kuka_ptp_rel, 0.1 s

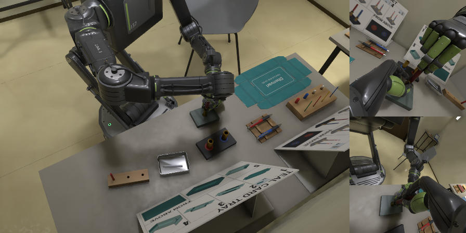R joints 96 29 -98 74 132 -79 -80, 483 -84 881, 0 -1 -100, -51 86 -1, 2, tips 15 37 124, 23 51 125, 6 59 126, -10 43 56, -22 42 51. L joints 18 14 -35 103 43 -36 58, 483 -78 809, 1 -95 -31, -100 0 0, 0, tips 15 -37 124, 16 -56 126, 7 -45 63, -10 -42 56, -22 -41 51. Torso joints 310. Base. Camera 713 -633 1640, -31 45 -84, 80 60 3

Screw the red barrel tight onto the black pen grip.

R: PTP_REL {A1 0.58, A2 2.19, A3 -0.50, A4 3.63, A5 -1.63, A6 4.74, A7 6.60}
R: GRIP(0.0)
